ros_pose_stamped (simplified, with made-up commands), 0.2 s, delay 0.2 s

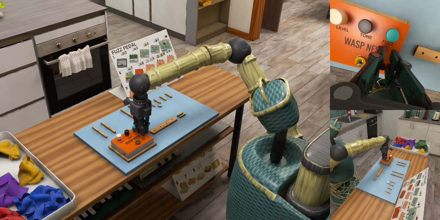R 591 200 98, 0 0 -100, 4 -100 0, 12. Base. Camera -419 999 1080, 60 -56 -57, -68 -73 0
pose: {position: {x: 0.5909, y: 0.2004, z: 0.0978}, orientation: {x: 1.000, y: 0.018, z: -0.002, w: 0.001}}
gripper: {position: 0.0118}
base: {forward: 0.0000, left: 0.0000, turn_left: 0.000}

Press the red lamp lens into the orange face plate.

pose: {position: {x: 0.5910, y: 0.2001, z: 0.0957}, orientation: {x: 1.000, y: 0.017, z: -0.001, w: 0.000}}
gripper: {position: 0.0000}
